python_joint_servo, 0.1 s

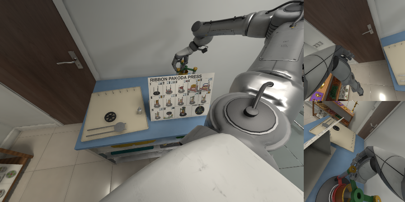R joints 85 100 -101 89 142 -53 -67, 538 -580 223, -1 -1 -100, 62 79 -1, 19, tips 16 34 134, 26 72 136, 7 68 135, -11 43 67. L joints 62 69 -19 124 75 -106 57, 581 312 466, 0 0 -100, -100 0 0, 104, tips 9 10 133, 25 -112 135, 7 -113 135, -11 -113 131. Torso joints 747. Base. Head -35 50. Camera 117 -46 641, 52 -36 -77, -57 -82 0
right.servo_j([1.490, 1.742, -1.766, 1.557, 2.476, -0.925, -1.161])
right.gripper.move(0.019)
right.move_thumb(0.016, 0.034, 0.134)
right.move_index(0.026, 0.072, 0.136)
right.move_middle(0.007, 0.068, 0.135)
right.move_ring(-0.011, 0.043, 0.067)
left.servo_j([1.079, 1.212, -0.326, 2.171, 1.315, -1.857, 0.994])
left.gripper.move(0.104)
left.move_thumb(0.009, 0.010, 0.133)
left.move_index(0.025, -0.112, 0.135)
left.move_middle(0.007, -0.113, 0.135)
left.move_ring(-0.011, -0.113, 0.131)
torso.move(0.747)
base.move(0.000, 0.000, 0.000)
head.move(-0.611, 0.879)

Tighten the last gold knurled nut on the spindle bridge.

right.servo_j([1.524, 1.839, -1.824, 1.777, 2.193, -0.644, -0.623])
right.gripper.move(0.005)
right.move_thumb(0.017, 0.043, 0.131)
right.move_index(0.025, 0.067, 0.134)
right.move_middle(0.007, 0.064, 0.133)
right.move_ring(-0.011, 0.043, 0.064)
left.servo_j([1.080, 1.209, -0.329, 2.167, 1.312, -1.855, 0.992])
head.move(-0.609, 0.879)
